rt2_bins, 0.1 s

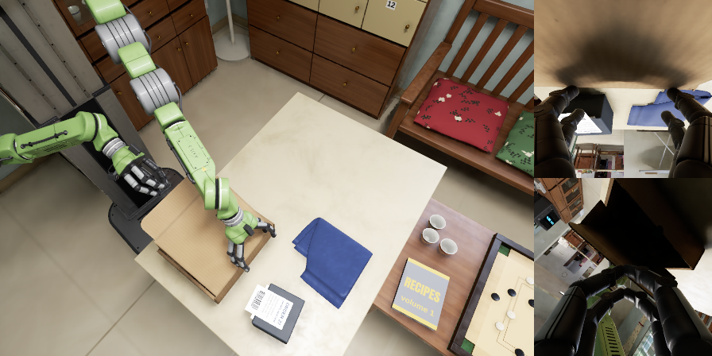R 425 -3 226, 88 10 -47, -41 67 -62, 0, tips 18 -4 146, 18 6 147, -18 6 146, -18 -4 146. L 723 84 101, 43 4 -90, -10 100 0, 115, tips 19 65 146, 18 -66 145, -18 -64 147, -18 64 147. Base. Camera 960 -90 995, -36 36 -86, 73 68 -2

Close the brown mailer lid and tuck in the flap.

0 128 128 128 117 127 134 255 128 128 128 128 128 128 128 128 128 128 128 128 128 128 128 128 128 128 30 128 128 128 128 128 128 128 128 128 128 128 128 128 128 128
